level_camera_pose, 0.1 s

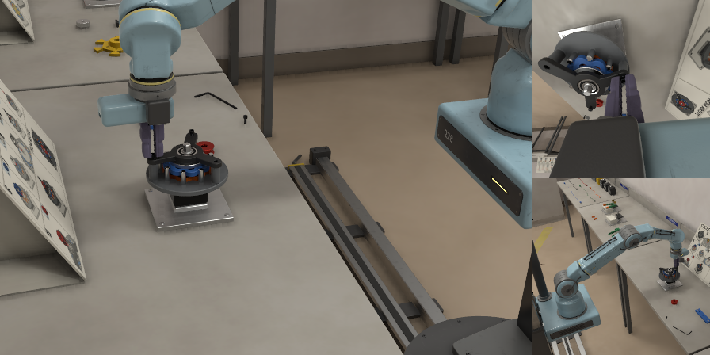R -153 625 1182, 0 100 0, -94 0 -33, 6. Base. Camera 743, 1 49 87, 100 -2 0
R462656546500600500406500467006 B500500500

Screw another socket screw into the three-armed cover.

R462656545500600500400500498004
